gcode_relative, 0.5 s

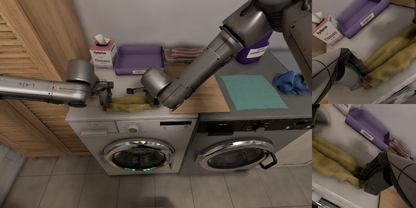R 586 19 29, -8 0 -100, 100 1 -8, 0, tips 18 48 132, 25 60 135, 6 59 134, -11 57 131. L 583 222 32, -19 1 -98, -98 0 19, 0, tips 18 -46 133, 25 -60 136, 6 -58 134, -11 -54 132. Base. Head 0 49. Camera 134 2 548, 66 0 -76, 0 -100 0

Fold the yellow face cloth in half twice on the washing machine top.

T1 G91 G1 X1.7 Y0.3 Z-2.7 A0.1 B-2.8 C0.1 S0.0
T2 G91 G1 X6.1 Y-0.2 Z-4.6 A0.1 B-8.0 C-0.1 S0.0
